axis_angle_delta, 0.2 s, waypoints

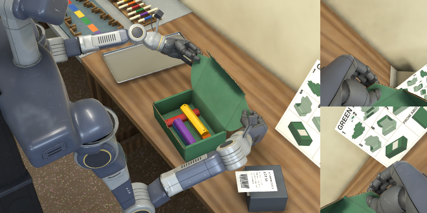R 601 -189 172, 40 91 -14, 81 -42 -40, 0, tips 15 40 123, 21 54 124, 4 54 125, -12 54 122, -28 58 109. L 638 119 171, 18 -98 -13, -89 -22 40, 0, tips 16 -41 123, 21 -54 124, 4 -55 124, -12 -55 122, -28 -57 109. Base. Camera -173 -942 1259, 37 61 -70, 84 -55 -3

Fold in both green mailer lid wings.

right position: -0.8 0.3 0.3; rotation: -0.46 0.04 -0.89 4.5; thumb: 0.1 1.0 -0.4; index: -0.1 -0.5 -0.2; middle: 0.0 -0.4 -0.2; ring: 0.0 -0.3 -0.1; little: 0.0 0.0 -0.1
left position: -0.8 -0.1 0.3; rotation: 0.41 -0.01 0.91 4.9; thumb: 0.1 -0.9 -0.3; index: 0.0 0.5 -0.2; middle: 0.0 0.1 -0.1; ring: 0.0 0.1 0.0; little: 0.1 0.0 0.0
base: 0.0 0.0 0.0
